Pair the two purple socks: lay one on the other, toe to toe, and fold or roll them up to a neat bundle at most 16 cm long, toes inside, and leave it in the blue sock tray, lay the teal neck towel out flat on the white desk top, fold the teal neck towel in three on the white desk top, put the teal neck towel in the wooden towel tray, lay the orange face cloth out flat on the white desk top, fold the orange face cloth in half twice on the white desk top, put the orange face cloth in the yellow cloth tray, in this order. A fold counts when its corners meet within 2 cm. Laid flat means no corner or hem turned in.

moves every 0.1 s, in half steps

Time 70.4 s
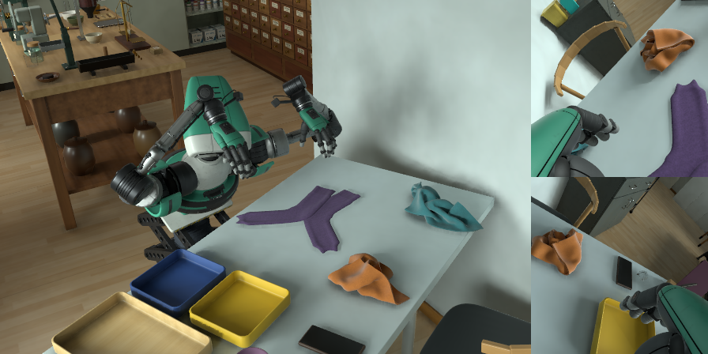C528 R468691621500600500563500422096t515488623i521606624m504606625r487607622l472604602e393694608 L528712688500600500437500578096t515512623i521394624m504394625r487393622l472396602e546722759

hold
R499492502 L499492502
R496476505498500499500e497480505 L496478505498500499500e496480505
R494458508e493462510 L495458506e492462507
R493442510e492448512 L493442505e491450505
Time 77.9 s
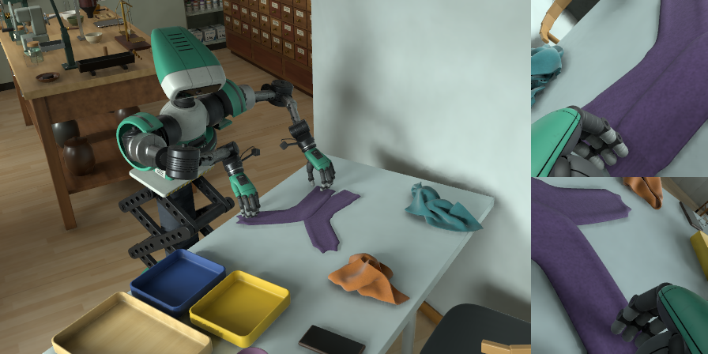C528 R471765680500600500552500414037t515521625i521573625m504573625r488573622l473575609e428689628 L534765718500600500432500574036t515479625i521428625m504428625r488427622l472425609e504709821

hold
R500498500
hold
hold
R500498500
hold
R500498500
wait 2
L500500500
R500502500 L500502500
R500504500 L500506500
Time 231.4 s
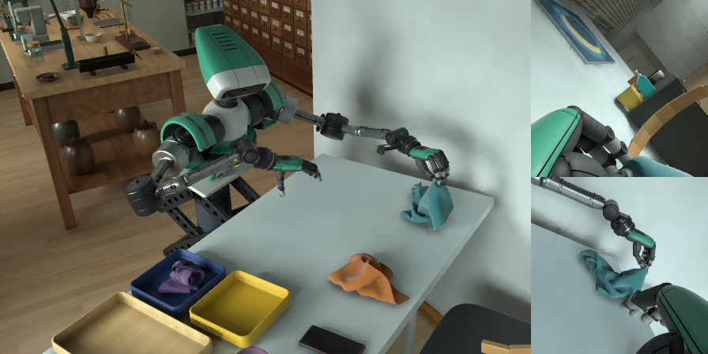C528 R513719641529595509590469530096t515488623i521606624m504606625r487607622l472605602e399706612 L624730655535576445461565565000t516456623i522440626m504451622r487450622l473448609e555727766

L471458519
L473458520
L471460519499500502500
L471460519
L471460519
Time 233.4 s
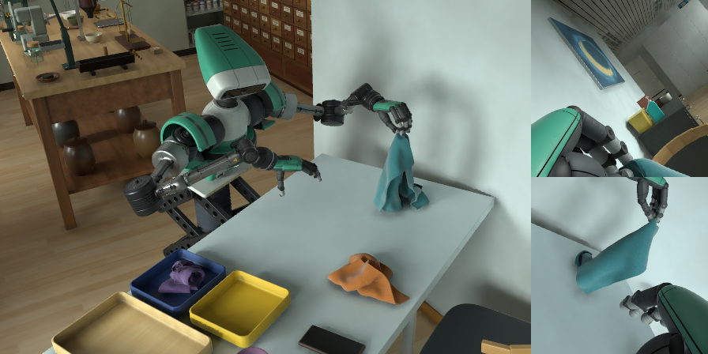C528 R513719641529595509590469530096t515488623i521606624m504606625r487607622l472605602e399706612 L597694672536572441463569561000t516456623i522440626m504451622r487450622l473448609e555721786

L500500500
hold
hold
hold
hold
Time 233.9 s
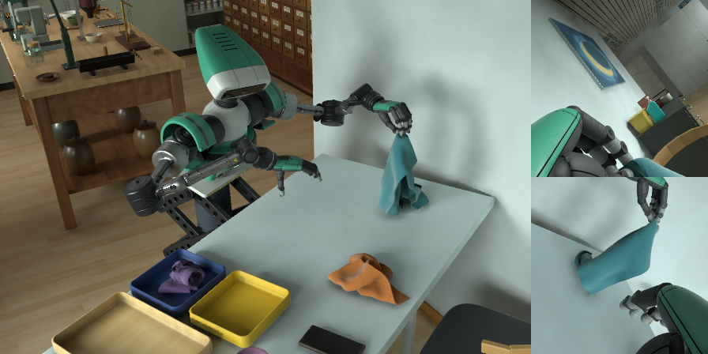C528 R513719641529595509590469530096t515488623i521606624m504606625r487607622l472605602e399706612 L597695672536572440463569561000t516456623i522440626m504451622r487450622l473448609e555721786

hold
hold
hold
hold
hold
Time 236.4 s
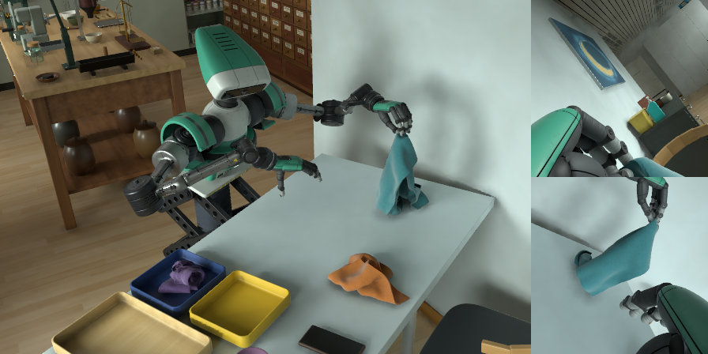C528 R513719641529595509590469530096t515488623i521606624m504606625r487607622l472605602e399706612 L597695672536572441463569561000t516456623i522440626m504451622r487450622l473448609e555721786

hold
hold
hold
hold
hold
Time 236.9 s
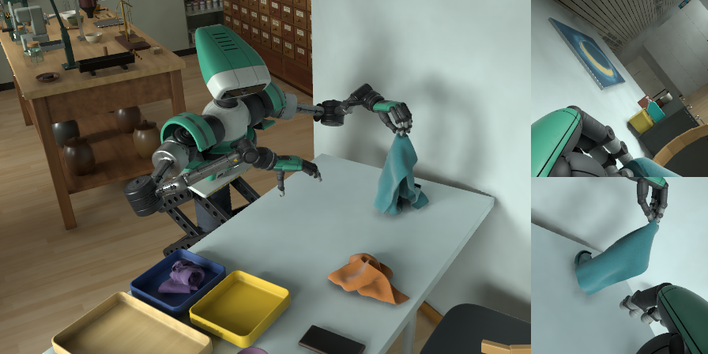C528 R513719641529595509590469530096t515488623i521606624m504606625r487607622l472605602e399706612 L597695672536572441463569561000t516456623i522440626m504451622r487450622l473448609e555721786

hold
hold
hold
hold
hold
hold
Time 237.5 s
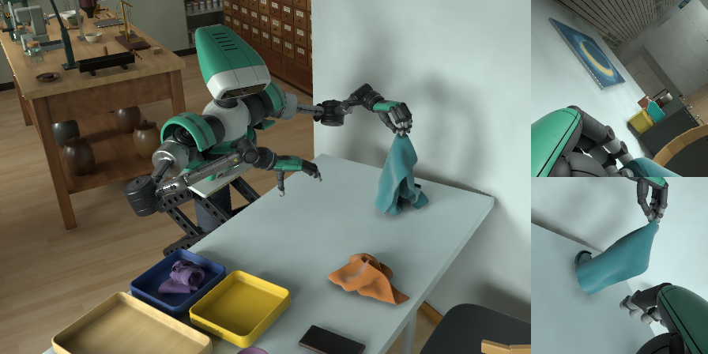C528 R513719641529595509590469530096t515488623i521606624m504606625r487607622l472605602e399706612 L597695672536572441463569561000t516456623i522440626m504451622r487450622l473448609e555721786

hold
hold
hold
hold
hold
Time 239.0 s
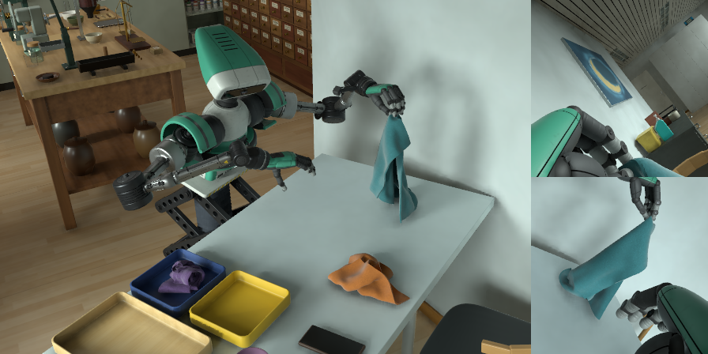C528 R510714640541590515585457530081t515501625i521594626m504599625r487599622l472599605e390702615 L591679675538566435467575557000t516456623i522440627m504451622r487450622l473448609e556718787

R490486497503498488500t500500499i500498499m500495500l500495503 L480450510493502497500
R490484497505498489500t500503499i500495500m500495500r500496500l500493503 L480452510494502495500
R490484497505498489500t500504500i500494500m500495500r500496500 L480452508492502494500
R491484496505498489500t500505500m500498500r500494500 L483454507491502496500
R490486497505498489500t500517500i500491500m500495500r500495500l500499500 L483454507491500496500
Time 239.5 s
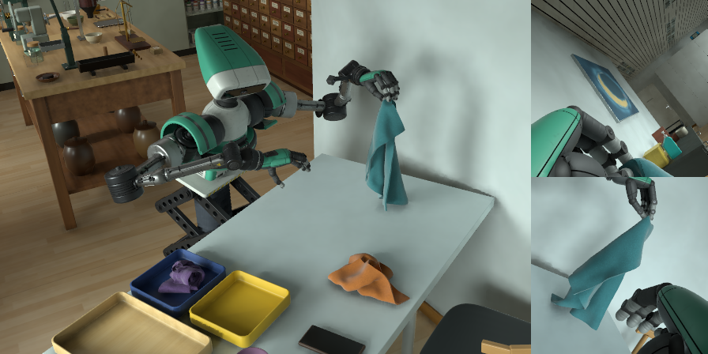C528 R508710639549585519580448530072t515503624i521590625m504591625r488592622l473588609e384698618 L586667677539560430471580552000t516455623i522440627m504451622r487450622l473448609e557714786

R490486497504498491500t500505500i500495500r500497500l500499500 L482452509493500497500
R487484498503498490500i500497500m500495500r500496500 L480454508493502497500
R487484498503498488500t500501500i500497500m500498500r500495500l499500499 L483454507491502496500
R489484499505498489500t500508500i500495500m500498500l499502499 L483454507492502494500
R492484498505498489500t500502500i500497500m500496500l499502499 L483452507492500494500
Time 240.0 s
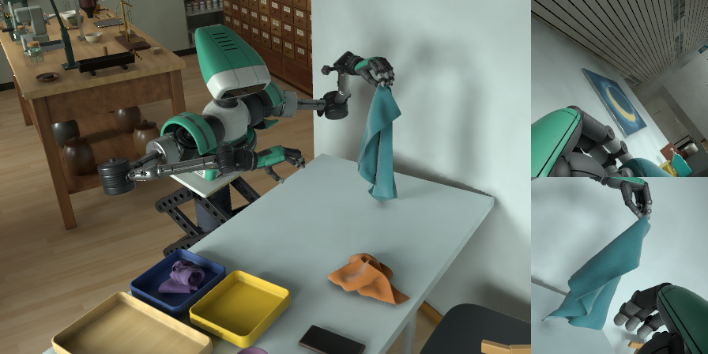C528 R506706639556580522574440529057t515513624i521582625m504587625r488585622l473583611e379694621 L582655679540553426474585547000t516455623i522440627m504451622r487450622l473448609e558712784

R492484498505498489500t500502500i500498500m500498500r500498500l499501498 L483452507491500496500
R490484497505498489500t500497500m500498500r500497500l499505498 L483454507491500496500
R489484499505498489500t499500500l499501498 L485454508491502496500
R489484499503498488500t500505500i500497500m500499500r500497500l500498499 L485454508493502497500
R489484499503498488500t500501500i500499500m500498500l500498500e486504511 L485456508493500497500
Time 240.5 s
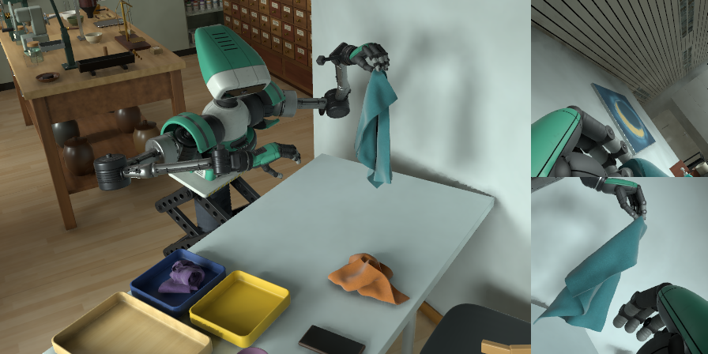C528 R504702639563573526567432528052t515515624i521580625m504584625r488581622l472584609e376692624 L578643680542546422478589541000t516455623i522439627m504451622r487450622l473448609e559709781

R490486497504498491500t500502500i500499500m500499500l500498500 L486458506491500496500e503484495
R494490499t500498500m500496500 L491474505
R496494498502500496500
R499502502
L500500500
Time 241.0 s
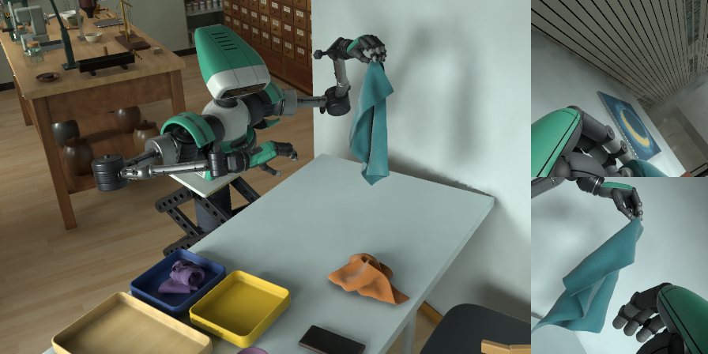C528 R503700638567569528564428527049t515515624i521579625m504580625r488580622l472582609e374693625 L576638682542543420480590537000t516455623i522439627m504451622r487450622l473448609e559706781

hold
hold
R497498501
hold
hold
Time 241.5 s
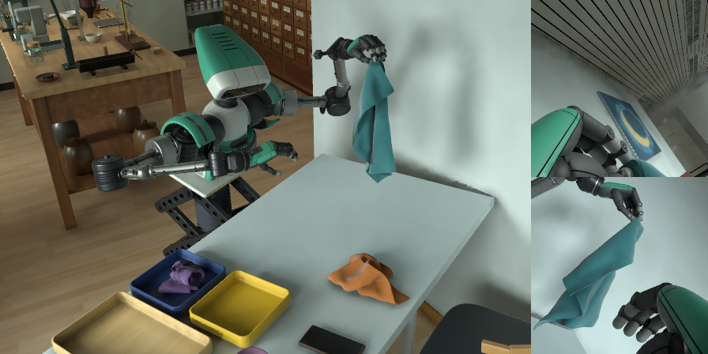C528 R503700639566569528564428527049t515515624i521579625m504580625r488580622l472582609e374693625 L576638681543543420480590537000t516455623i522439627m504451622r487450622l473448609e559706781

hold
hold
hold
hold
hold
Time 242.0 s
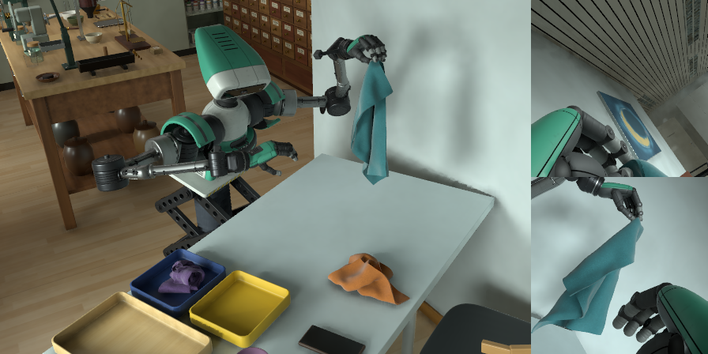C528 R503700638566569528564428527049t515515624i521579625m504580625r488580622l472582609e374693625 L577638681542543420480590537000t516455623i522439627m504451622r487450622l473448609e559706781

hold
hold
hold
hold
hold
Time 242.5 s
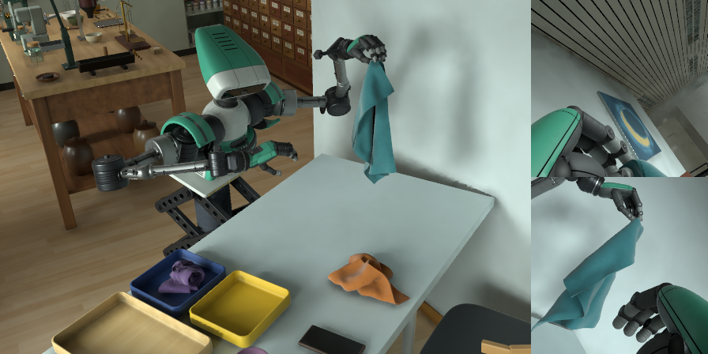C528 R503700638566569528564428527049t515515624i521579625m504580625r488580622l472582609e374693625 L577638681543543420480590537000t516455623i522439627m504451622r487450622l473448609e559706781

hold
hold
hold
hold
hold
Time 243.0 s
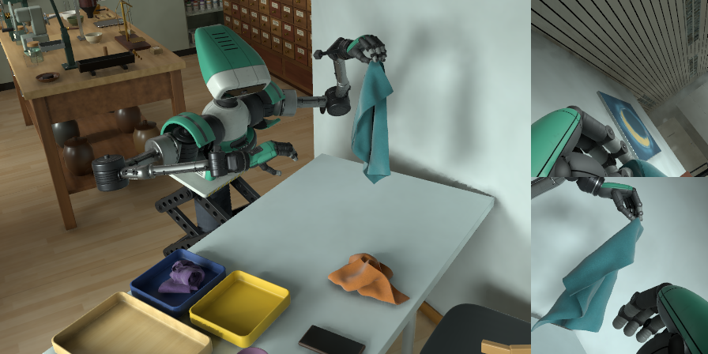C528 R503700638566569528564428527049t515515624i521579625m504580625r488580622l472582609e374693625 L577638681543543420480590537000t516455623i522439627m504451622r487450622l473448609e559706781

hold
hold
hold
hold
hold
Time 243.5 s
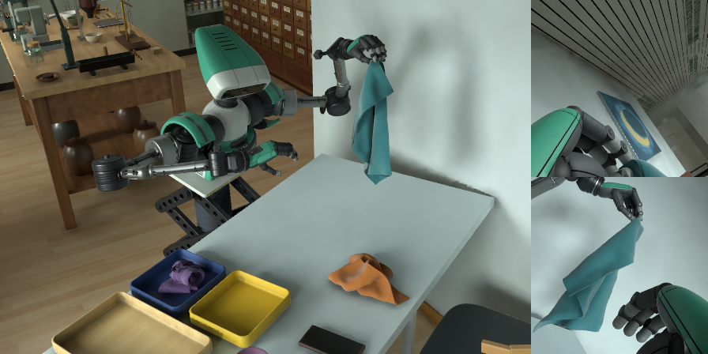C528 R503700638566569528564428527049t515515624i521579625m504580625r488580622l472582609e374693625 L577638681543543420480590537000t516455623i522439627m504451622r487450622l473448609e559706781

hold
hold
hold
hold
hold
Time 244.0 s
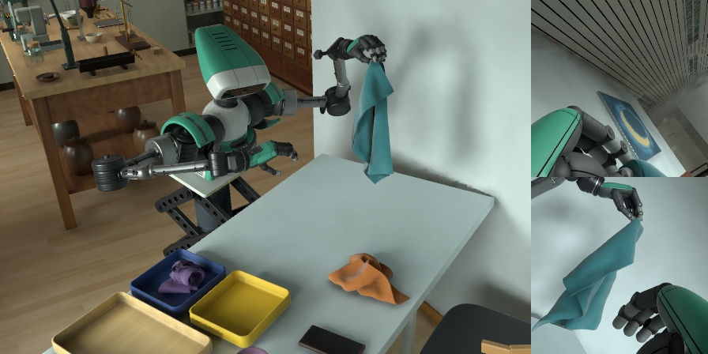C528 R503700638566569528564428527049t515515624i521579625m504580625r488580622l472582609e374693625 L577638681543543420480590537000t516455623i522439627m504451622r487450622l473448609e559706781

hold
hold
hold
hold
hold
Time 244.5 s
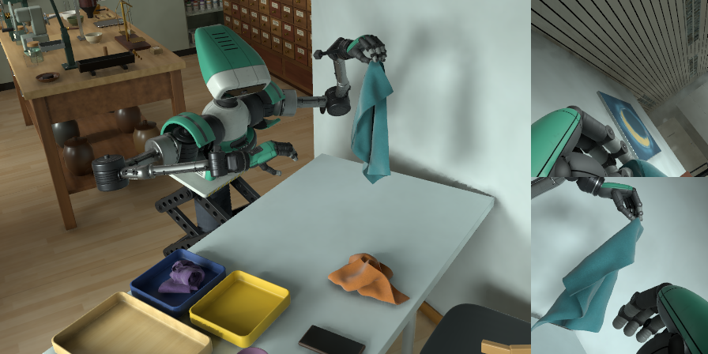C528 R503700638566569528564428527049t515515624i521579625m504580625r488580622l472582609e374693625 L577638681543543420480590537000t516455623i522439627m504451622r487450622l473448609e559706781

hold
hold
hold
hold
hold
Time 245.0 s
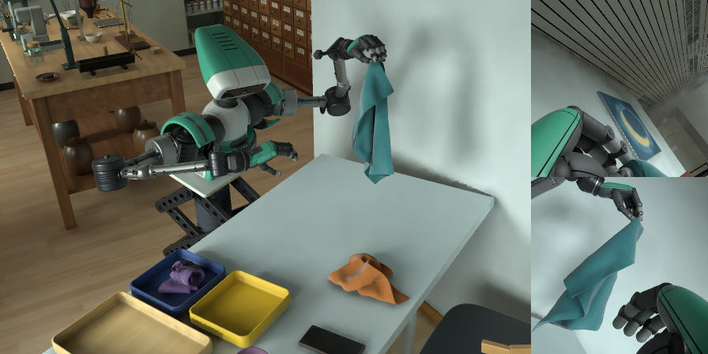C528 R503700638566569528564428527049t515515624i521579625m504580625r488580622l472582609e374693625 L577638681543543420480590537000t516455623i522439627m504451622r487450622l473448609e559706781

hold
hold
hold
hold
hold
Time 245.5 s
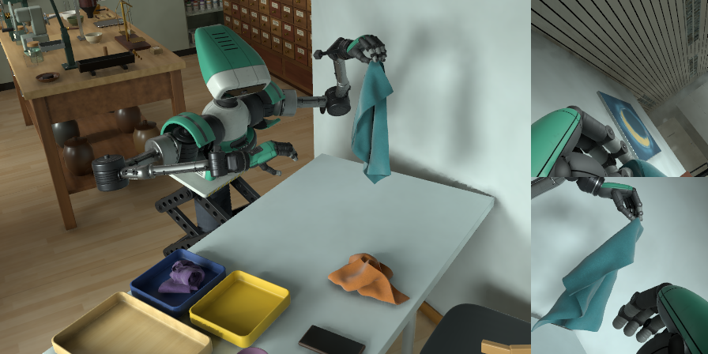C528 R503700638566569528564428527049t515515624i521579625m504580625r488580622l472582609e374693625 L577638681543543420480590537000t516455623i522439627m504451622r487450622l473448609e559706781

hold
hold
R503492499503502508500t500499500i500501500 L497498501500508500500
R505484498508506515500t500498500m500501500r500501500l500501500 L492498503502518501500
R507478499511506519500 L492496503502524501500
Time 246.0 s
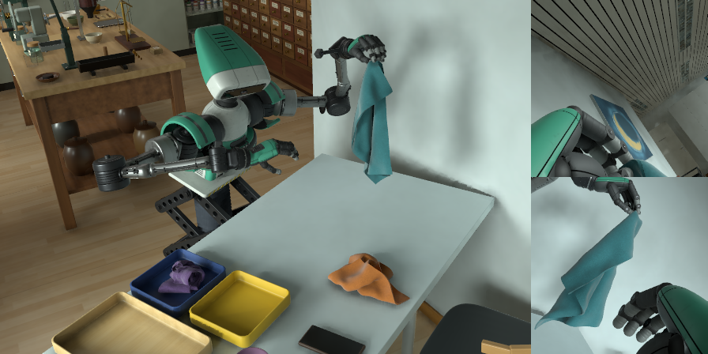C528 R503699638563572529568430524050t515514624i521580625m504580625r488580622l472582609e375693625 L576638681538543418482590539000t516455623i522439627m504451622r487450622l473448609e559706781

R507476499513506520500i500501500 L493496505500524500500
R506476496513506520500i500501500l500501500 L494496504500524500500
R505478494514508518500t500499500i500502500m500501500r500501500l500501500 L492498503500522500500
R504478495515508516500l500501500 L490498502502522501500
R506478496516508517500t500498500m500502500r500502500l500501500 L491496505502524501500
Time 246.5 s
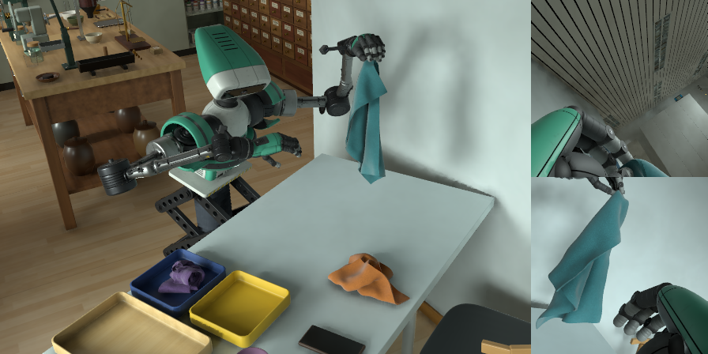C528 R504693637552578535580441511054t515513624i521582625m504581625r488582622l472584609e380694621 L573637682519544412490590543000t517455623i522439627m504451622r487450622l473448609e559707783

R505478498517506515500 L491496505503524499500
R506478496517508515500i500501500l500501500 L492498503501522498500
R505478498518508513500 L492498503500522500500
R505478498518508513500t500499500i500501500m500501500r500501500l500501500 L492498503502522501500
R505480498518506513500i500501500 L492498503502522501500
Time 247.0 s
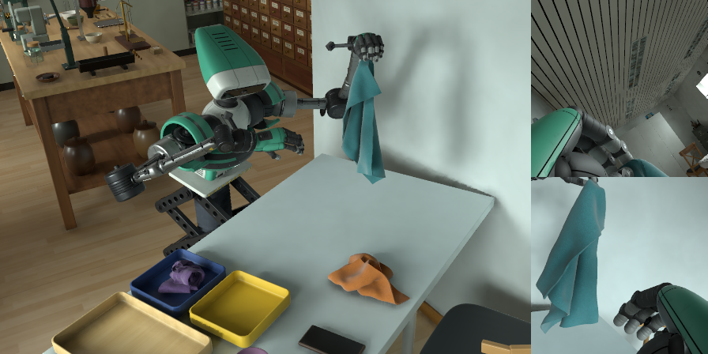C528 R505688637545578544587451497057t515511624i521583625m504583625r488583622l472585609e386697617 L570637683502545411499589545000t517455623i522439627m504451622r487450622l473448609e559708779

R505480498519506511500t500499500i500501500m500501500r500501500l500501500 L492498503502522501500
R507480499522508510500i500501500 L493498501502522501500
R507480499522508510500t500499500i500501500m500501500r500501500l500501500 L493498501503522499500
R506480496520508510500 L492496503501522498500
R506482496520506510500t500498500i500501500m500501500r500502500l501501500 L491498505503522499500
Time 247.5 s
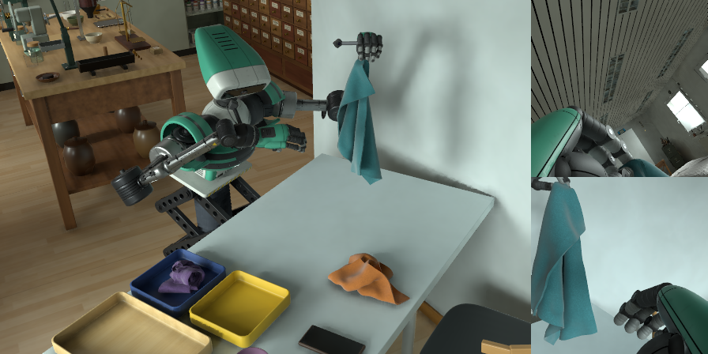C528 R507683637541573555591461484059t515510624i521584625m504584625r488584622l472587609e391699614 L568636683486546413508589546000t517455623i522439627m504451622r487450622l473448609e560708773

R506480496521508508500i500501500 L493498505502522501500
R507480499523508507500i500502500m500501500l500501500 L492498503502522501500
R509480500522508506500i500501500 L492498503502522501500
R509480500522508506500t500499500i500501500m500502500r500501500l500501500 L489498504503520499500
R510478503522508506500 L492498503503520499500
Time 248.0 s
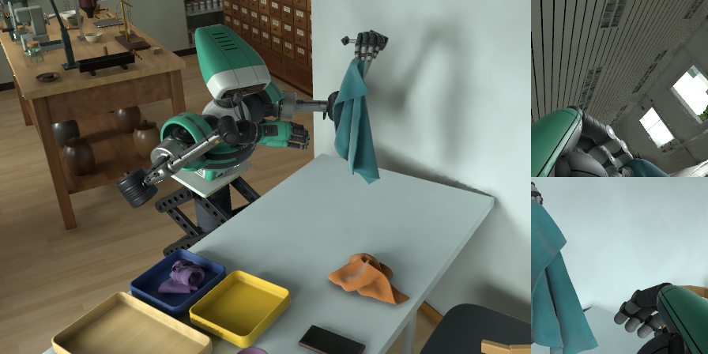C528 R509678637541564565591471471062t515508624i521585625m504585625r488586622l472588609e395700613 L565636684470548418517588545000t517455623i522439627m504451622r487450622l473448609e560707767

R512480503522508504500t500499500i500501500l500501500 L492498503501520498500
R513480506523508502500 L490498502501522498500
R513480506523510502500t500499500i500501500m500501500r500501500 L490500502503522499500
R513478506523510502500 L490498502503520499500
R514478507523508502500t500498500i500501500r500502500l500501500e508494497 L489498504503520499500
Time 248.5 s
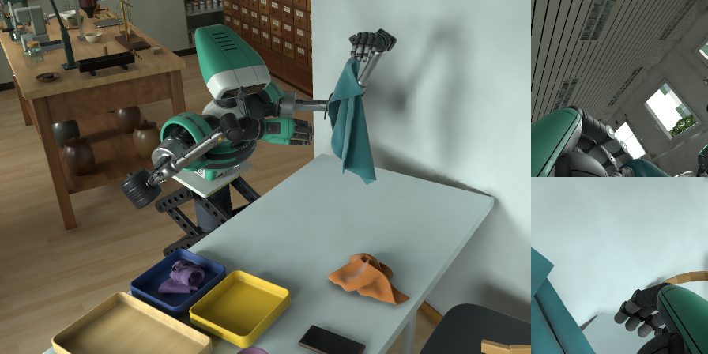C528 R513672639545551573589480459064t515508625i521586625m504587625r487587622l472589609e398700612 L563636685456550425525587543000t518455623i522439627m504451622r487450622l473448609e560704761

R516480508521508502500 L489500504501520498500
R515480510521510502500i500501500m500501500 L489498504501520498500
R515482510522510500500i500501500 L490500502501520498500
R515480510522510500500t500499500i500502500m500502500l500501500 L490498502503520499500
R516480512522510500500i500501500m500501500 L490498502503520499500
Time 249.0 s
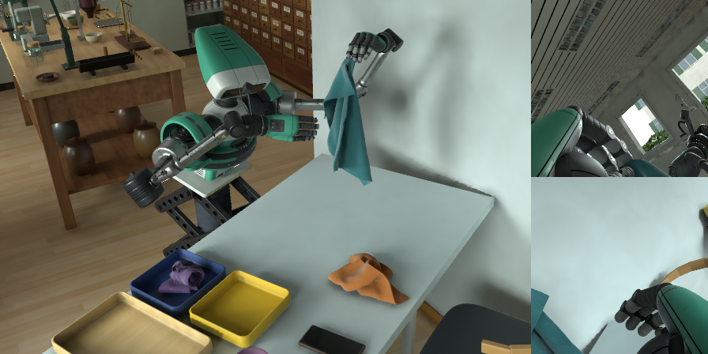C528 R517667641550537578586490450067t515506625i521588625m504588625r487588622l472590609e400699611 L560636686445551434533586539000t518455623i522439627m504451622r487450622l473448609e559700755

R515478514521510497500i500501500m500501500r500501500 L490498502503520499500
R517478515521508497500 L489498504501520498500
R520478514521508497500t500499500i500501500m500501500r500502500 L489498504501518498500
R520480514521510497500 L490498502501518498500
R518480513521510497500 L491500500503518499500
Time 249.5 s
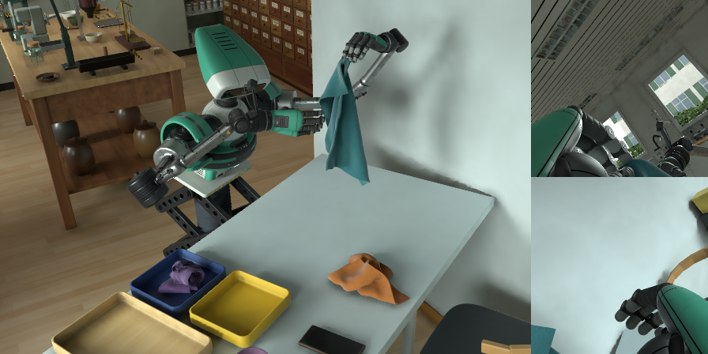C528 R522661644557521579581498442069t514505625i521589625m504589625r487590622l472590609e403699610 L557636687435553445540585534000t518455623i522439627m504451622r487450622l473448609e557696750

R509486509 L493500501501512498500
hold
hold
hold
hold
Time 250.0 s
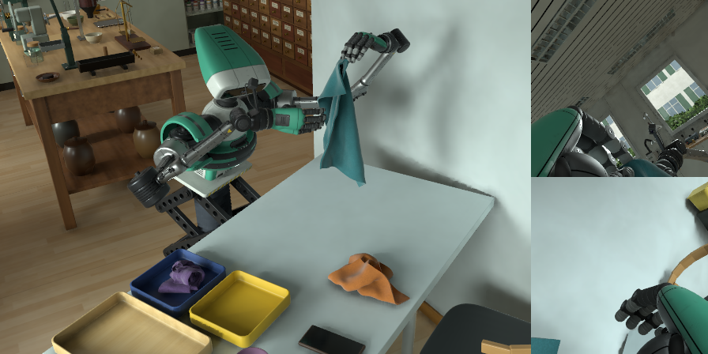C528 R523660645559518579580500441069t514505625i521589625m504589625r487590622l472590609e404698610 L556636687434553447542585532000t518455623i522439627m504451622r487450622l473448609e557694748

hold
hold
hold
hold
hold
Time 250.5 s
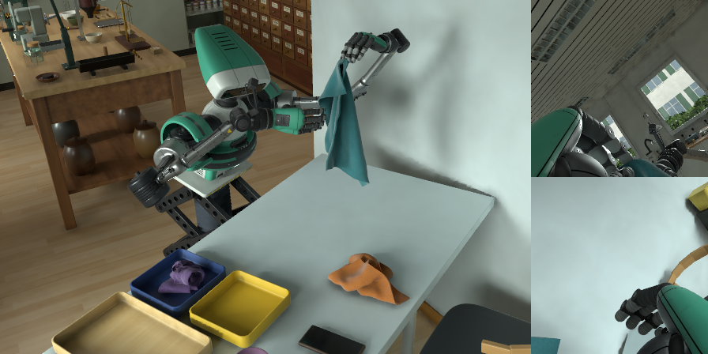C528 R523660645559518579580500441069t515505625i521589625m504589625r487590622l472590609e404698610 L556636687434553447542585532000t518455623i522439627m504451622r487450622l473448609e557694749

hold
hold
hold
hold
hold
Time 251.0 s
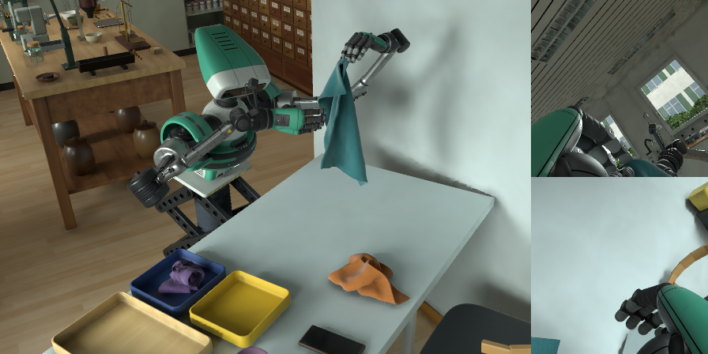C528 R523660645559518579580500441069t514505625i521589625m504589625r487590622l472590609e404698610 L556636687434553447542585532000t518455623i522439627m504451622r487450622l473448609e557694749

hold
hold
hold
hold
hold
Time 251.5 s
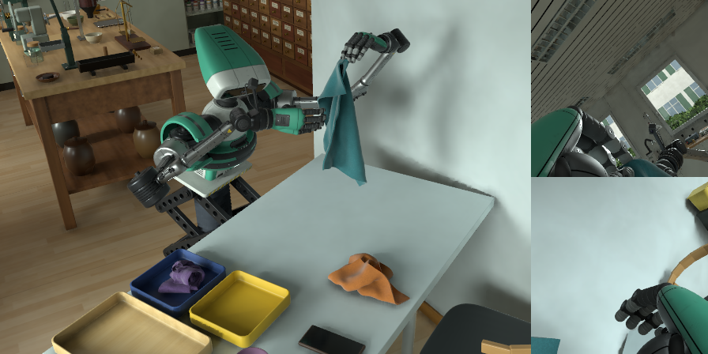C528 R523660645559518579580500441069t514505625i521589625m504589625r487590622l472590609e404698610 L556636687434553447542585532000t518455623i522439627m504451622r487450622l473448609e557694749

hold
hold
hold
hold
hold
